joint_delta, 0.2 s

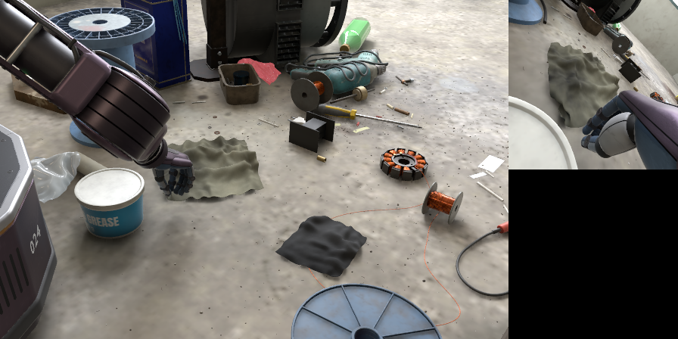R joints -43 52 4 108 2 -47 81, 263 -430 50, 1 0 -100, 74 -68 0, 1, tips 12 32 104, 18 46 106, 3 46 105, -10 45 102, -24 47 92. Torso joints 16. Camera -585 -496 636, 84 -10 -54, -11 -99 2

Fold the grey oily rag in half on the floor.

R618478453475522408493526t501484500i500518499m500515500r500516500l500515500
